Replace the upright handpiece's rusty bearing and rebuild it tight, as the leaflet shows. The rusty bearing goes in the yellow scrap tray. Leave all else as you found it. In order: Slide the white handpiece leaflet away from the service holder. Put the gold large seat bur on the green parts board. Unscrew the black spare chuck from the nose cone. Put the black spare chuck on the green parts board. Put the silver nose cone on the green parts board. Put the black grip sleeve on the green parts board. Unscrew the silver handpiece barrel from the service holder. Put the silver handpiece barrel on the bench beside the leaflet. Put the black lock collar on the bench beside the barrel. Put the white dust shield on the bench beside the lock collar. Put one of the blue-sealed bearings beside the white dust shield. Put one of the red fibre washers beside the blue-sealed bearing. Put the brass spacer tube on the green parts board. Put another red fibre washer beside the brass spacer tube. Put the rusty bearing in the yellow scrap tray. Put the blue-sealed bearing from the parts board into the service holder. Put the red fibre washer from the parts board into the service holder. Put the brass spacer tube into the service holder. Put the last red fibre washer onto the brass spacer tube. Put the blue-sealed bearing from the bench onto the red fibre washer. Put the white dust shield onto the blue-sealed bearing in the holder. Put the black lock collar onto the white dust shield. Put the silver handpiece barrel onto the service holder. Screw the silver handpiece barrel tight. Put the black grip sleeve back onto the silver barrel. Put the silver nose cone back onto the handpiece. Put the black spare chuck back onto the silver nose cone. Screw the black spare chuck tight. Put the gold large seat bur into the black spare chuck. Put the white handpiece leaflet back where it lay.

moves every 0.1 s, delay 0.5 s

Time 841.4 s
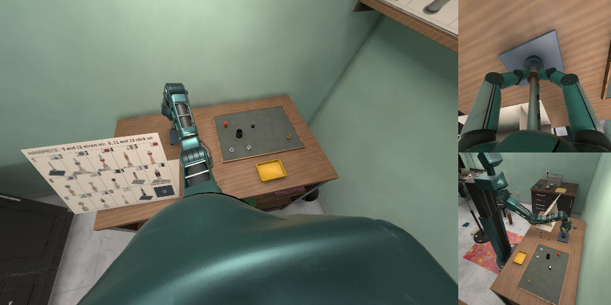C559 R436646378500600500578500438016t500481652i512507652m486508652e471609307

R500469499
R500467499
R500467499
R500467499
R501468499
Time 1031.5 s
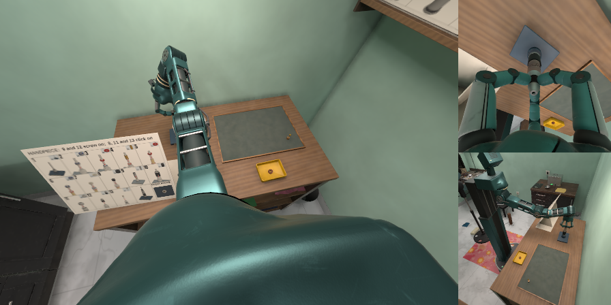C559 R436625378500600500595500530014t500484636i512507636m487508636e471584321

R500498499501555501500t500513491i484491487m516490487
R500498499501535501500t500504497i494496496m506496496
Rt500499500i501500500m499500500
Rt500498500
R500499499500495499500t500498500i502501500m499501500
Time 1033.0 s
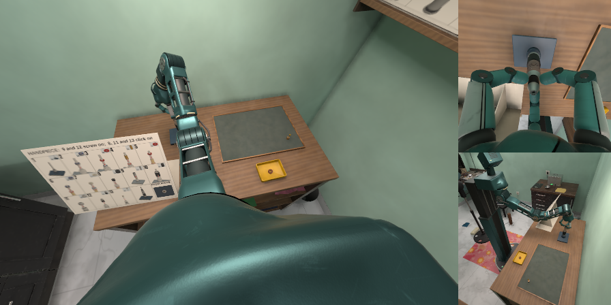C559 R436625378501600500600499500023t500480636i517510636m483510636e471591318

R502500499500520500500t500507495i491495493m509495493
R501501499500540500500t500514490i483490486m517490485
R501500499500553500500t500518486i479488481m522487479
R501499498500557500500t500517487i480488482m521488480
R500499498500558500500m521488481
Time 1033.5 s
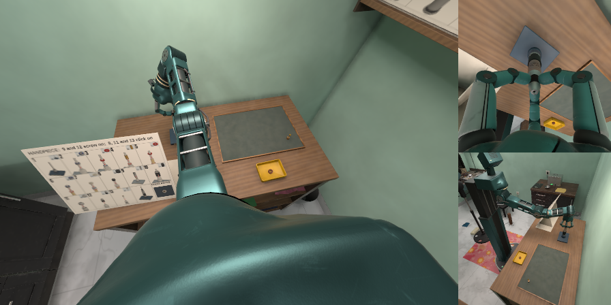C559 R436625378500600500595500531016t500483637i514508637m486508638e471584321

R500499499501557501500t500514489i483490485m519489484
R500499499501540501500t500506496i492495495m509495494
Rt500499500i499500500m501500500
Rt500499500i501500500m499500500
R500500499500497500500t500498500i502501500m498501500
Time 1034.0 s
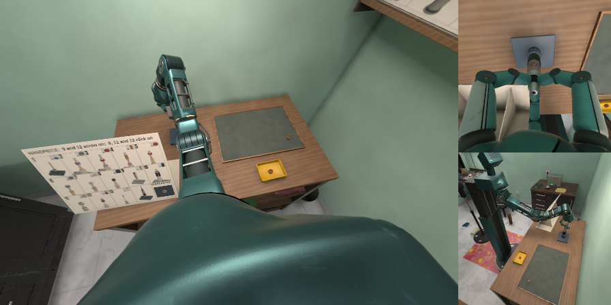C559 R436625378501600499585499447013t500484636i512507635m487508636e470600314

R500500499500481500500t500498499i502501499
R501500499500460499500t500497499i502501499m498501499
R501500499500446500500t500498500i502501500
R501500499500443500500m498501500
R501500499500443501500i502501501
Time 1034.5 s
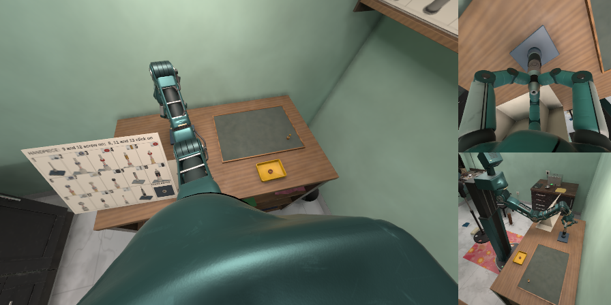C559 R436625378500600500562500422017t500482636i514508636m485509637e467602311

R500499499500445501500t500502500i500500501m501499500
R500499499499461501500t500505500i497498501m504498500
R500499498500482500500
R501500498500495500500t500504500i496498500m504498500
R501500498500500500500t500499500i496497500m499500500
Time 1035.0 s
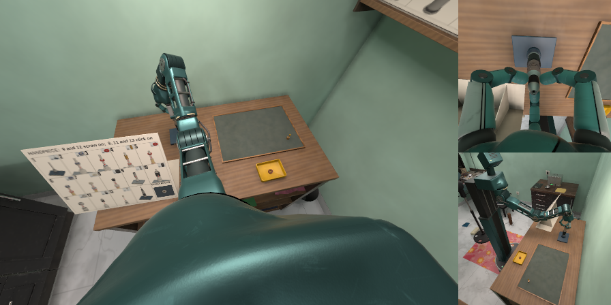C559 R436625378501600500600499496023t500480636i516509636m483510636e471592318

R502500499500517500500t500504497i493496495m506496495
R501500499500537500500t500511492i485492487m515491488
R501500498500551500500t500516489i481489482m520488483
R501499498500556500500t500516488i480489481m521488482
R500499498501558500500t500516488
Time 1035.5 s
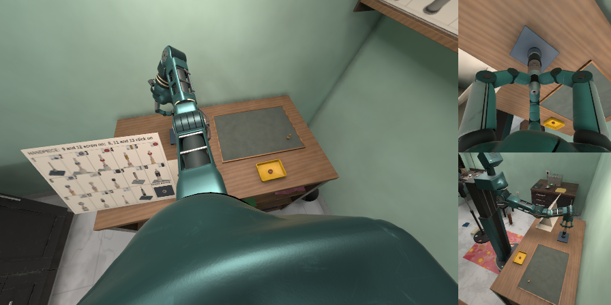C559 R436625378500600500595500532016t500483637i514508637m486508637e471583321

R500499499501559500500t500515489i481489483m520488483
R500499499501544501500t500508495i490494493m510494493
Rt500499500i499500500m501500500
Ri501500500m499500500
Rt500498500i501501500m499501500
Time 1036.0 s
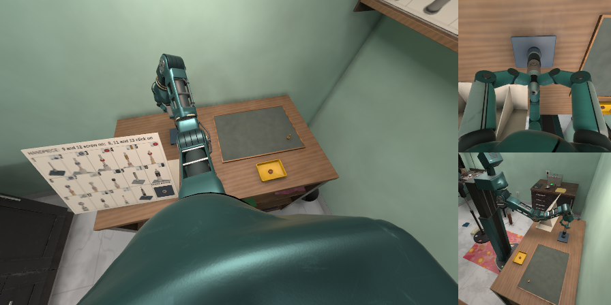C559 R436625378501600499587499451014t500484636i512507636m487508635e470599314

Rt500498499i502501499m499501499
Rt500497499i502501499m498501499
Rt500498500
R500500499500486500500
R501500499500464500500i502501501
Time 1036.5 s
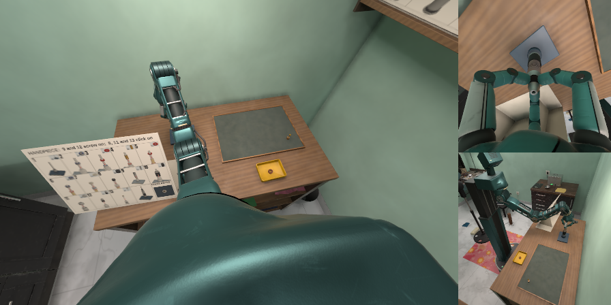C559 R436625378500600500562500422018t500482636i514508636m485509636e467602311

R502500499500449500500t500500501i502501501m499500501
R501500499500444500500i502501501
R500500499500443500500
R500499499500443500500t500501500i499500500
R500499499500457501500t500505500i496497500m504498500
R500499499500478501500t500505500
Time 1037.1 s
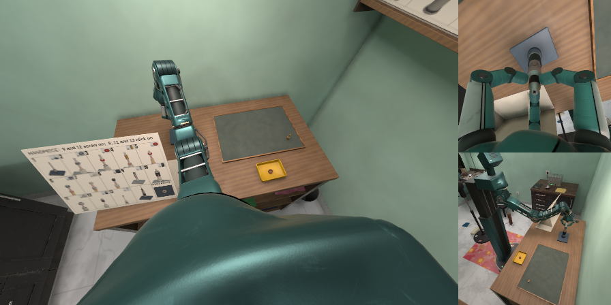C559 R436625378500600500584500445022t500480636i516509636m483510635e470599314

Rt500505500i496497500m504498500
R501500498500499500500t500499500i495497500m501500500
R502500498500512500500t500503497i494497496m506497496
R502500499500533500500t500510492i486492488m514492489
R501500498500549500500t500516488i482489482m519489483
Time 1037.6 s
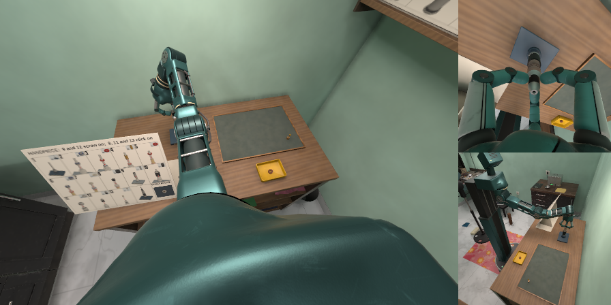C559 R436625378500600500596500529019t500483637i515509637m484509636e471584321

R500499498500556500500t500516488i481489482m519489483
R500499498500558500500t500517488i480488481m520488482
R500499498501559501500
R500499499501548501500t500510494i488493490m512493491
R500499499501526500500t500501499i498499499m502499499
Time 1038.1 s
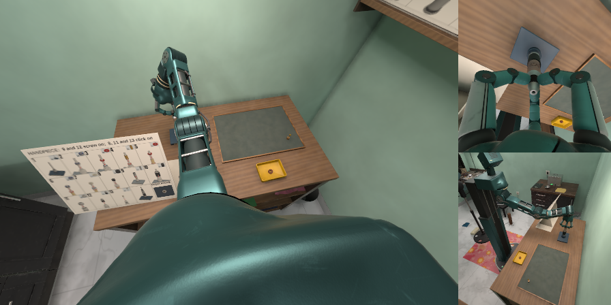C559 R436625378500600500600500503014t500484636i512507636m487508635e471593318

R500499499500507500500t500499500i501500500m499500500
Rt500498500i501501500m499501500
R500499499500488500500t500498499i501501499m498501499
R500500499500468499500t500497499i502501499m498501499
R501500499500451499500i502501500
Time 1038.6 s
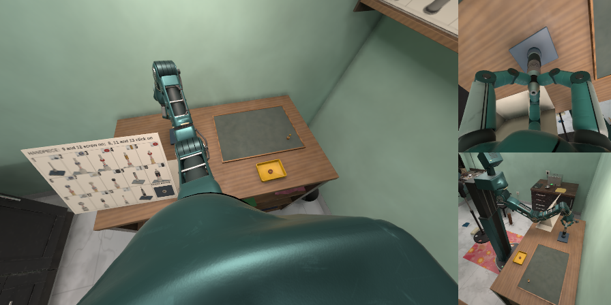C559 R436625378500600500563500422014t500484636i512507636m487508636e467603311

R501500499500444500500t500499500i502501500
R501500500500443501500i503501500
R501500499499443501500t500500501m499501501
R500499499499453501500t500505501i496498500m503498501
R499498498500474501500i496498501
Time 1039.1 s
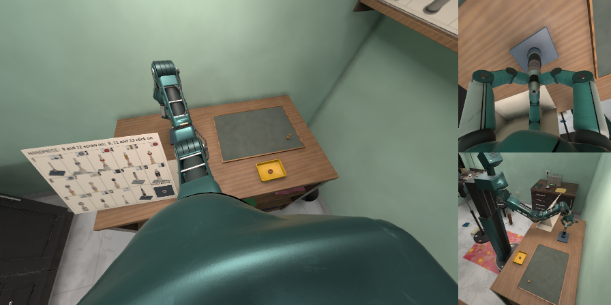C559 R436625378501600500581500442020t500480635i515509636m484509635e469600314

R500499498500491500500t500505500i496498500m504498500
R501500498500498500500t500499500i496498500m500500501
R501500499500509500500t500505496i492496494m507496495
R502500499500529500500t500512491i485491487m515491487
R501500498500546500500t500513491i485491487m516491487
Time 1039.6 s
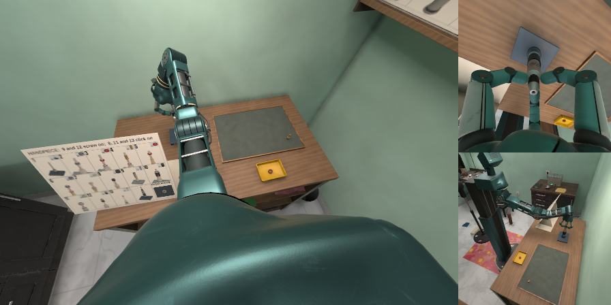C559 R436625378500600500596500529019t500482636i515509636m484509636e471584321

R501499498501555500500
R501499498501558500500t500514491i483490486m517490486
R500499498500559500500t500515489i481489483m519489483
R500499499500551501500t500511493i487492490m514492490
R500499499501530501500t500502499i497498498m504498498
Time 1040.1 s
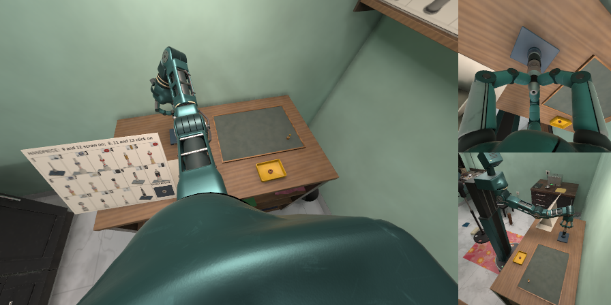C559 R436625378500600500600500507014t500484636i512507635m487508635e471592318

Rt500499500i501500500m499500500
Rt500498500i501501500m499501500
R500500499500492499500t500498499i502501499m499501499
R501500499500472499500t500497499i502501499m498501499
R501500499499453500500t500498500
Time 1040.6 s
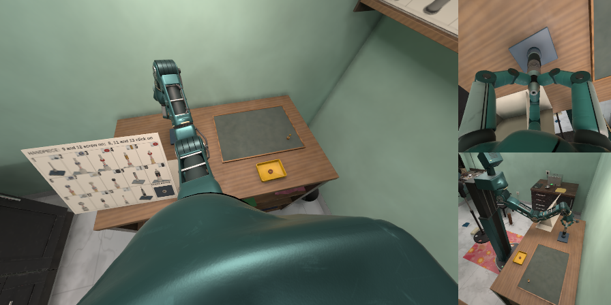C559 R436625378500600500564500423014t500484636i512507636m487508636e468603311

R501500499499444500500i502501500
R501500499500443500500i502501501m499501501
R500500499500443501500i502501501
R500499499500449501500t500504501i497498501m502499501
R500499498500469501500t500505500m504498500
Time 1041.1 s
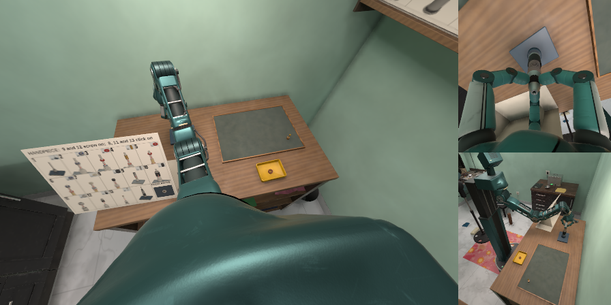C559 R436625378501600501579500438020t500481635i515509635m484509635e469600314

R501499498500488501500t500505500i496498500
Rt500499500i495497500m504498500
Rt500504497i494496495m505497496
R501500499t500511492i486492488m513492489
Rt500517487i480488480m520489481
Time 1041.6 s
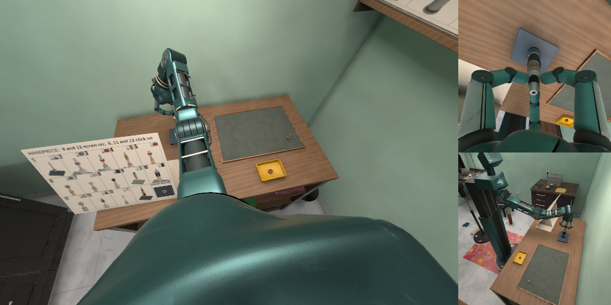C559 R436625378500600501596500528020t500482637i515509637m484509636e471584321

R501499498500500500500t500517487i480488481m520488482
R501499498500506500500
R501499498500525500500t500516488
R501499498500543500500
R501499498500554500500
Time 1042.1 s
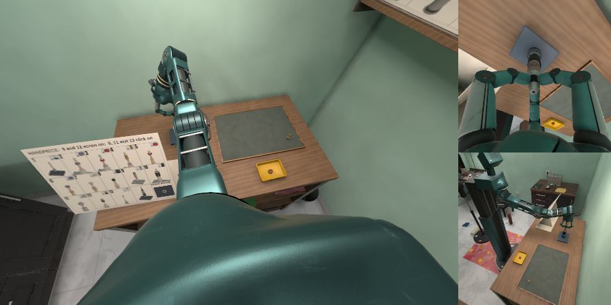C559 R436626378500600500595500532014t500484636i512507636m487508635e471583321

R501499498500557500500
R500499499500558500500
R500499499501555500500t500513492i484490487m516491488
R500499499501535500500t500504497i494496496m506496496
Rt500499500i501500500m500500501
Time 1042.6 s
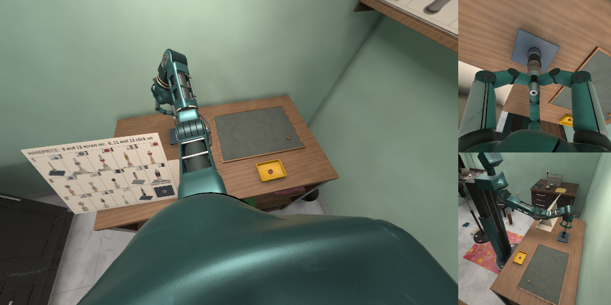C559 R436626378500600500600500492014t500484636i512507636m487508635e471595317

Rt500498500m499501500
R501499499500495500500t500498500i501501500m499501500
R501500499500477500500t500498499i502501499m499501499
R501500499500457500500t500497499i502501499m498501499
R501500499500445500500t500498500
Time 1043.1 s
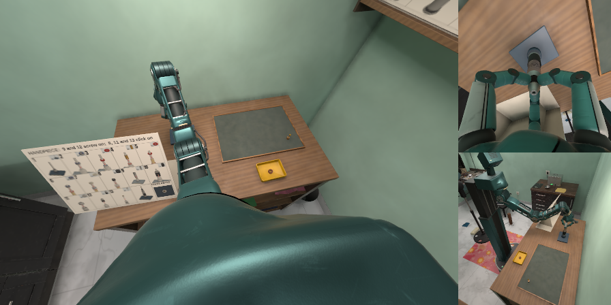C559 R436626378500600500562500421014t500484636i512507636m487508636e467603311

R501500499500443500500i502501500
R500500499499443501500i502501501m499501501
R500499499499447501500t500503501i498499501m501499501
R500499498500465501500t500505501i496498501m503498501
R500499498500485501500t500505500m504498500
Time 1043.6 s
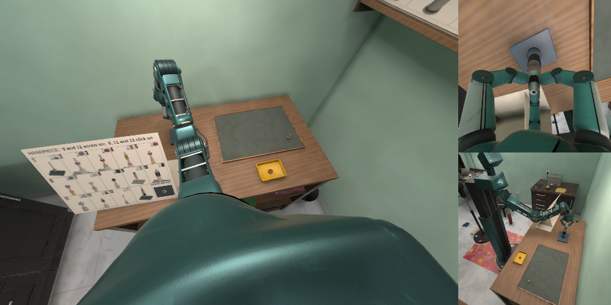C559 R436625378501600500588500452021t500480635i515509636m484509636e470598315

R501500498500496500500t500500499i495497500m504497500
R501500499500503500500t500500499i499499499m500500499
R501500499500521500500t500507496i491495493m508495494
R501500499500540500500t500514491i484490485m516491486
R501500498500553500500t500518488i479488480m522487481
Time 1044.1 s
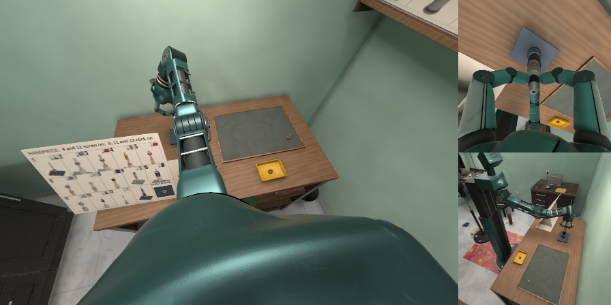C559 R436625378500600500595500531018t500483637i514508637m485509637e471583321

R501499498501557500500i480488481m521488481
R500499498501558500500t500516488
R500499498500557500500t500514490i482490485m518489485
R500499499500540500500t500506496i492495494m508495494
Rt500499500i499500500m501500500
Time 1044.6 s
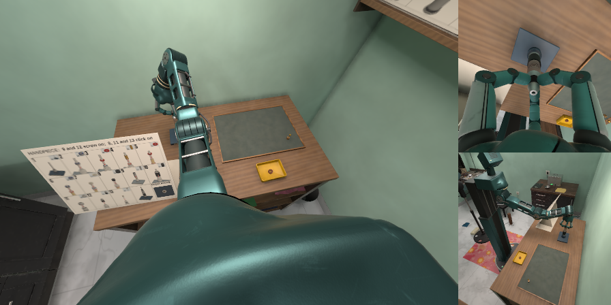C559 R436626378500600500600500496014t500484636i512507636m487508636e471594317

Ri501500500m499500500
R500500499501497500500t500498500i501501500m499501500
R500500499500481500500t500498499i502501499m498501499
R501500499500460500500t500497499i502501499m498501499
R501500499500447500500t500498500i502501499
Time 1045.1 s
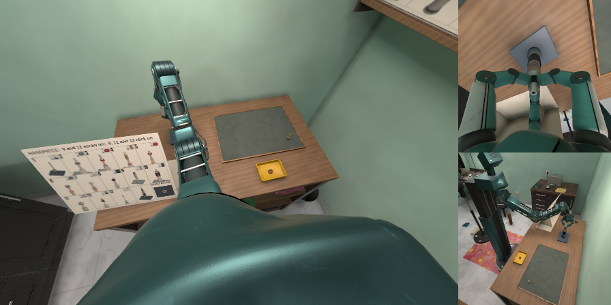C559 R436626378500600500562500421014t500484636i512507636m486508636e467602311

R501500499500443500500i502501500
R500500499499443500500i502501501
R500499499500444501500t500502501i499500501m501500501
R500499498500461501500t500505501i496498501m503498501
R501499498500482501500t500505500
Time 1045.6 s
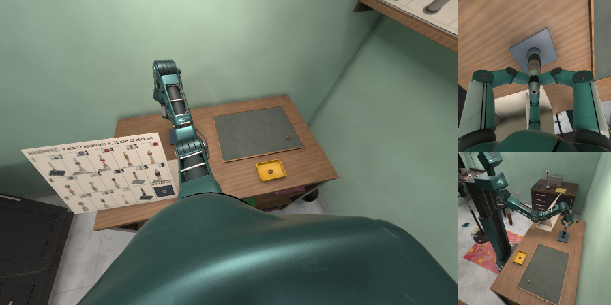C559 R436625378500600500586500448021t500480636i515509636m484509636e470599314

R501500499500495500500t500505500i495497500m504497500
R501500499500500500500t500499499i500500499m505497499
R501500499500517500500t500502498i496498497m503498498
R501500499500537500500t500509493i488493490m511493491
R501500499500551500500t500514490i483490486m516491486
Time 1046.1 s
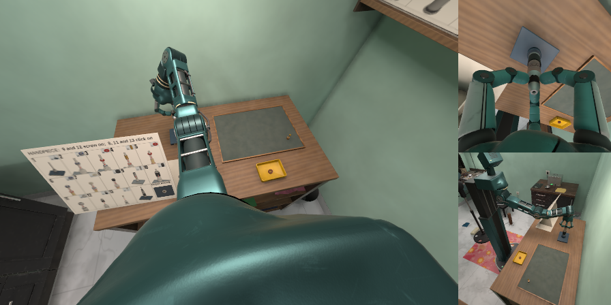C559 R436625378500600500595500530018t500483637i514508637m485509637e471584321

R500500498500557500500t500515490i483490486m517490485
R500499499501558500500t500516489i481489484m519489483
R500499499501558500500t500516488i480488483m520488482
R500499499501543501500t500508495i490494493m511494493
R500499499501521501500t500499500i499500500m501500500
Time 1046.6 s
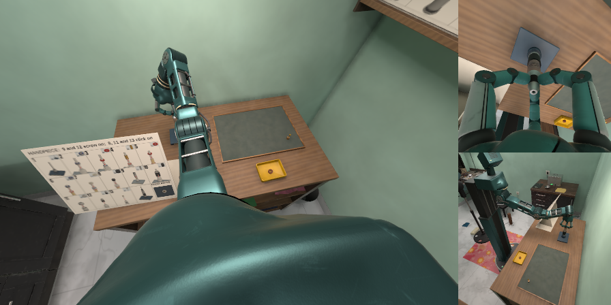C559 R436626378500600500600500500014t500484636i512507636m487508636e471593317

R500499500500504500500i501500500m499500500
Rt500498500i501501500m498501500
Rt500498499i502501499m498501499
Rt500497499i503502499m498501499
Rt500498500m498501499
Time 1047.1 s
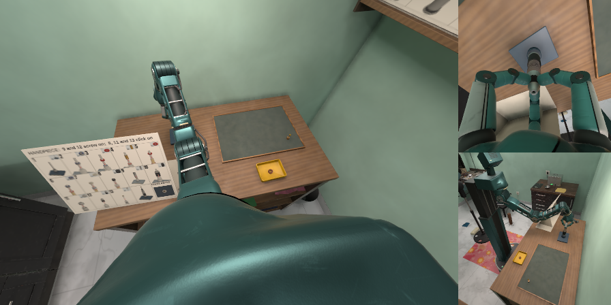C559 R436625378500600500563501422014t500484636i512507636m487508636e468603311

hold
R501500498500486500500i502501500
R501500498500464500500
R501500499500449500500
R501500500500444500500
